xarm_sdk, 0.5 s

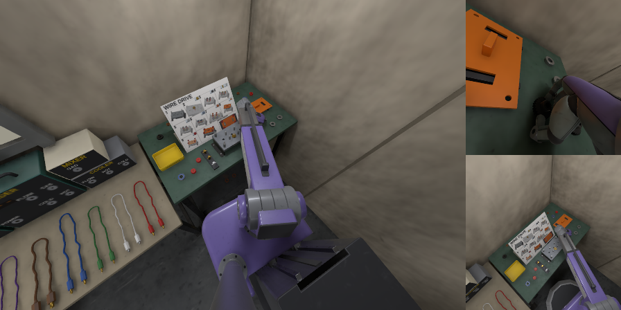R 579 -348 -2, 0 0 -100, -36 -93 0, 14, tips 17 24 104, 17 72 105, 7 32 76, -8 29 69, -16 30 60. Base. Camera 16 139 826, 45 -23 -86, -46 -89 0
arm.set_servo_cartesian([579.4, -348.3, -1.6, 180.0, 0.2, -20.9])
arm.set_gripper_position(123)
arm.move_thumb(16.9, 23.5, 104.3)
arm.move_index(17.0, 72.0, 105.0)
arm.move_middle(6.7, 32.1, 75.8)
arm.move_ring(-7.8, 28.9, 68.7)
arm.move_little(-16.4, 29.9, 60.0)
base.move(0.0, 0.0, 0.0)

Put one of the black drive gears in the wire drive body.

arm.set_servo_cartesian([571.8, -324.0, 49.1, 180.3, -0.1, -24.9])
arm.set_gripper_position(0)
arm.move_thumb(17.0, 28.3, 103.0)
arm.move_index(17.4, 67.5, 103.6)
arm.move_middle(6.7, 32.9, 72.2)
arm.move_ring(-8.2, 28.6, 64.8)
arm.move_little(-16.5, 31.0, 58.2)
base.move(0.1, 0.0, 0.0)
